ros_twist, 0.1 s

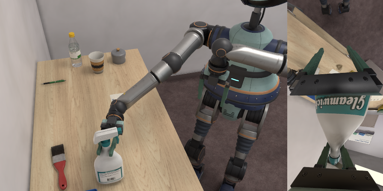R 785 -267 196, 92 39 -1, -39 92 0, 31. L 411 -30 261, 0 0 -100, 0 100 0, 80. Camera 1237 153 969, -66 -39 -65, -51 86 0

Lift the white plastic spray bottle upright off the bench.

right_twist: {linear: {x: -0.001, y: -0.001, z: 0.063}, angular: {x: 0.00, y: 0.00, z: 0.00}}
right_gripper: {position: 0.000}
left_twist: {linear: {x: 0.000, y: 0.000, z: 0.000}, angular: {x: 0.00, y: 0.00, z: 0.00}}
left_gripper: {position: 0.080}
